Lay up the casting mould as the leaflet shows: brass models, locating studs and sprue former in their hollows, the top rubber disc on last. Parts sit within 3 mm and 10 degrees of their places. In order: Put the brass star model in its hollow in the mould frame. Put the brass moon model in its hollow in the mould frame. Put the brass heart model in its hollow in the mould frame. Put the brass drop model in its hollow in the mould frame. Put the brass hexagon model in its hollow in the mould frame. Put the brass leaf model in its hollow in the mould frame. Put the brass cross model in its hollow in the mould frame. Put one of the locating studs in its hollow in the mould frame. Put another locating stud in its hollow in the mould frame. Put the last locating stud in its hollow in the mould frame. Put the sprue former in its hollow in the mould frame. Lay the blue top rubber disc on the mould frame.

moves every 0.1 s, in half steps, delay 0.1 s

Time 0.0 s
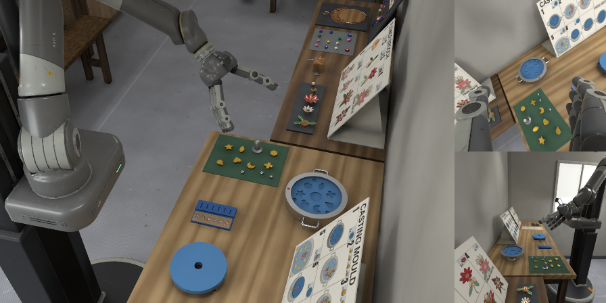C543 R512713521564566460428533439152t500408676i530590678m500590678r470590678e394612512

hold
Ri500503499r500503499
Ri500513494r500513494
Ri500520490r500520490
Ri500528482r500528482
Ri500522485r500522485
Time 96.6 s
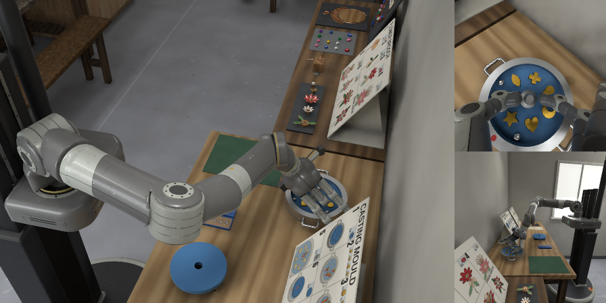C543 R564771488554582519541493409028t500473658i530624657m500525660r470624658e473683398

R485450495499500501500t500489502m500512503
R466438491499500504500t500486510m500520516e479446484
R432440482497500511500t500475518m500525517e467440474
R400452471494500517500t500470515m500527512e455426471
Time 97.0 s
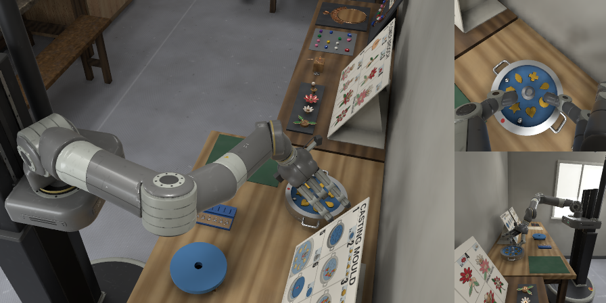C543 R559759487553583518541493409054t500463663i530624657m500540670r470623658e471675396

R386466463494500520500t500468509m500526504e447426468
R385476455493500521500t500469503m500527501e443440464
R386484448494498523500t500470500m500526500e438448465
R386490443492498524500t500481500m500521500e433450465
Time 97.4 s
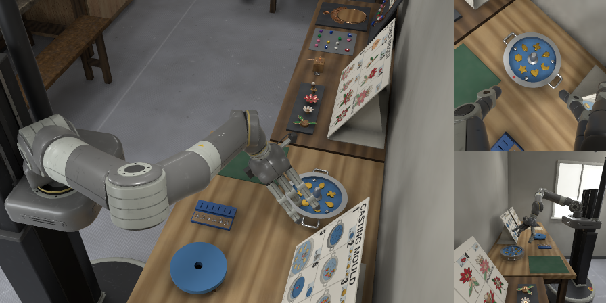C543 R534752478541590514542495409124t500425677i530625657m500573679r470623658e459660389

R389494437492500524500m500513499e430458465
R394498430492500524500m500506500e427466465
R398502423492498524500t500496499e423472463
R402504419492498524500e420480466
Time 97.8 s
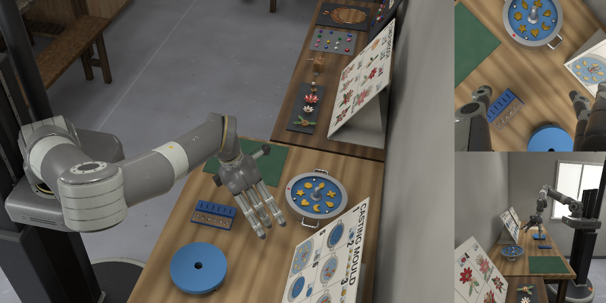C543 R510751463527596509543497410152t500411677i530625657m500591678r470623658e443651380

R408508413491498522500e419486467
R413512409491498522500e417490469
R417516405494500523500e417494474
R424522404493500521500e423498477
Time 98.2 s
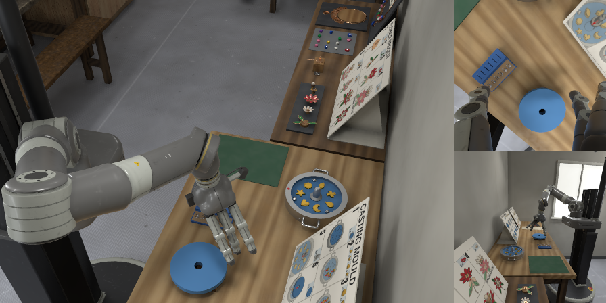C543 R490753444512599504545498410152t500407676i530625657m500591678r470623658e424648372

R439526417493498518500e442504483
R456528437494498514500e463510488
R475530463497500508500
R490528484499500504500
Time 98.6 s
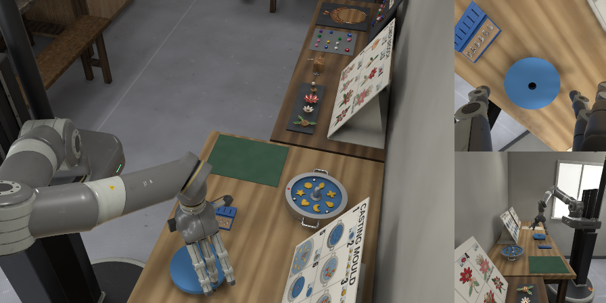C543 R478758427501600501545500411152t500407676i530625657m500591678r470623658e409649368

R497518497
hold
R500500500
hold
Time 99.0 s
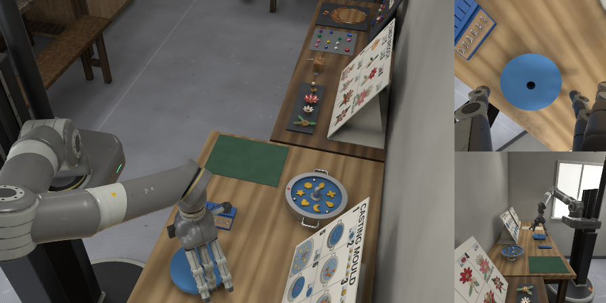C543 R477762427500600500545500411152t500407676i530625657m500591678r470623658e410651367

hold
Ri500495504r500497503
Ri500485511r500489509
Ri500474517r500477515
Ri500472517r500472516
